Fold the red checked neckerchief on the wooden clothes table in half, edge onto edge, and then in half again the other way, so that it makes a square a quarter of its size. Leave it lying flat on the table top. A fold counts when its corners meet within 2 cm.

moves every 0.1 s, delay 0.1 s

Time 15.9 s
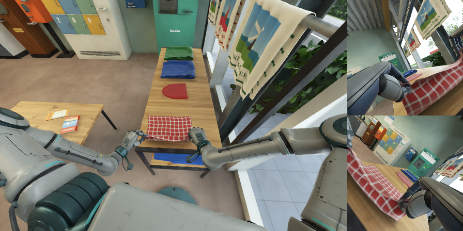C552 R525650327491592538479461590000t516543622i522554621m503547623r488548620l472550606e597555278 L460649329549569554482568429000t515456622i521447621m502451624r488452620l472446607e391560287

R500496511494501498500 L499496510494498502500l500502500
R500495517490501497500 L499495515491498502500
R500495520487501497500 L499494519488497502500l500502500
R500495523485502497500 L498494522486496503500
R500496525485503497500 L498496524485495504500
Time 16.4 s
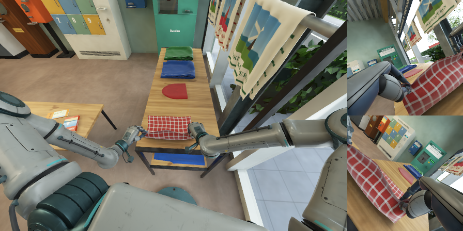C552 R525648334496597522479478595000t517543622i522554621m503547623r488547620l472550606e591546278 L459647336545578544483555418000t515456622i521446621m502451624r488452620l472448607e402545294

R499499524487504498500 L499500524484495504500l500501500
R499503523489505498500 L499503524484496503500
R500506523490505498500 L499505524484496503500l500501500
R500509523491505499500 L499507523483496502500l500501500
R501511522493505499500e482507511 L500509522483495502500e517493506
